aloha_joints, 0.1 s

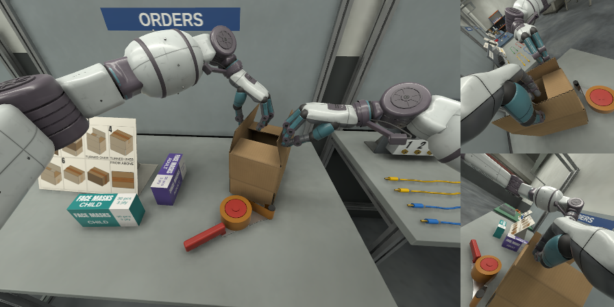R joints 100 70 -66 113 131 -42 -50, 668 -174 273, 15 50 -85, 27 81 52, 0, tips 19 59 150, 28 68 155, 6 61 153. L joints 122 21 -82 72 120 -78 -57, 786 -73 271, -1 -1 -100, 30 95 -1, 41, tips 20 -25 153, 30 -86 154, 6 -86 154. Torso joints 386. Base. Head 0 38. Camera 238 0 569, 79 0 -62, 0 -100 0
[2.135, 0.366, -1.425, 1.258, 2.096, -1.363, -1.002, 0.35, 0.020, -0.025, 0.153, 0.030, -0.086, 0.154, 0.006, -0.086, 0.154, 1.751, 1.215, -1.152, 1.970, 2.290, -0.726, -0.866, 0.00, 0.019, 0.059, 0.150, 0.028, 0.068, 0.155, 0.006, 0.061, 0.153, 0.386, 0.000, 0.000, 0.000, -0.002, 0.663]

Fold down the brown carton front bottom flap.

[2.134, 0.363, -1.424, 1.265, 2.094, -1.358, -0.994, 0.22, 0.024, -0.037, 0.151, 0.029, -0.087, 0.155, 0.006, -0.087, 0.154, 1.768, 1.198, -1.165, 1.969, 2.252, -0.727, -0.832, 0.00, 0.025, 0.080, 0.141, 0.029, 0.047, 0.146, 0.007, 0.055, 0.149, 0.386, 0.000, 0.000, 0.000, 0.000, 0.663]
